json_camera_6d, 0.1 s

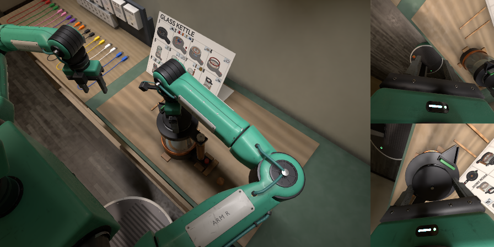R -29 -26 825, 6 51 86, 6 -86 51, 102. L -321 -122 843, 7 51 86, 99 4 -10, 59. Base. Camera 916, -6 -51 -86
{"right": {"position": [-0.029, -0.026, 0.825], "rotation": [-0.997, -0.018, 0.081, 0.057, -0.861, 0.505], "gripper": 0.102}, "left": {"position": [-0.321, -0.122, 0.843], "rotation": [0.086, -0.857, 0.508, 0.994, 0.040, -0.100], "gripper": 0.059}, "base": [0.000, 0.000, 0.000]}

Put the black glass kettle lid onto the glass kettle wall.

{"right": {"position": [-0.029, -0.026, 0.825], "rotation": [-0.997, -0.018, 0.080, 0.057, -0.861, 0.505], "gripper": 0.097}, "left": {"position": [-0.321, -0.122, 0.843], "rotation": [0.086, -0.857, 0.508, 0.994, 0.041, -0.099], "gripper": 0.059}, "base": [0.000, 0.000, 0.000]}
